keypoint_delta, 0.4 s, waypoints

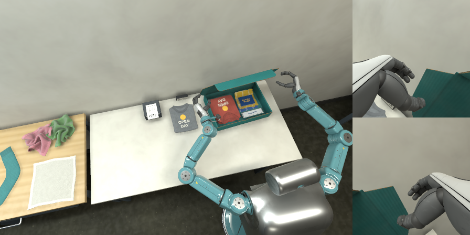R 611 1100 779, -77 26 58, 54 -21 82, 52, tips 15 14 124, 21 80 125, 4 80 125. L 116 1096 638, 35 27 90, 89 21 -41, 51, tips 15 -14 124, 21 -80 125, 4 -80 125. Base. Camera 1344, -5 90 42, 100 5 0

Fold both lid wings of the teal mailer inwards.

R472483535499501497504499504t500500500i500500500m500500500 L501488544504500498496498502t500500500i500500500m500500500 B500500500
